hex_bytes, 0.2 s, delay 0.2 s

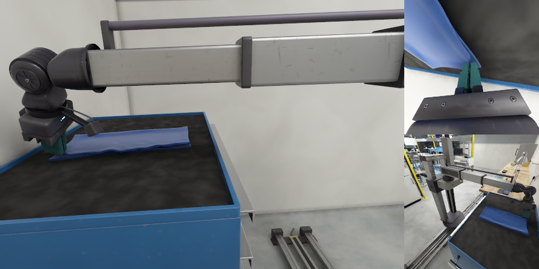R -336 164 491, -27 90 35, -7 35 -93, 2. Base. Camera 1156, -1 29 96, 100 4 0

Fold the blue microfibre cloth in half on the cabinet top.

800800800800800800AA8800800800
